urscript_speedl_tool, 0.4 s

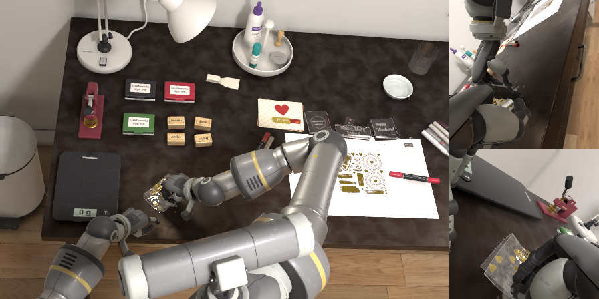R 45 1589 908, -11 99 6, -75 -12 65, 1, tips 14 35 103, 17 47 105, 4 50 105, -11 45 102, -23 47 92. L -26 1579 792, 9 99 10, -65 14 -74, 0, tips 27 -66 79, 24 -92 102, 4 -34 54, -8 -32 50, -18 -32 46. Camera 2360, 10 82 56, 99 -12 0

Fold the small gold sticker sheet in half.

speedl(in_tool([-0.028, 0.024, 0.003, 0.00, -0.08, 0.61]), a=5) # right
rq_move(245) # right
set_thumb([0.000, -0.008, 0.003]) # right
set_index([0.000, 0.000, 0.000]) # right
set_middle([0.000, 0.000, 0.000]) # right
set_ring([0.000, 0.000, 0.000]) # right
set_little([0.000, 0.000, 0.000]) # right
speedl(in_tool([0.000, 0.000, 0.000, 0.00, 0.00, 0.00]), a=5) # left
rq_move(255) # left
set_thumb([0.000, 0.000, 0.000]) # left
set_index([0.000, 0.000, 0.000]) # left
set_middle([0.000, 0.000, 0.000]) # left
set_ring([0.000, 0.000, 0.000]) # left
set_little([0.000, 0.000, 0.000]) # left
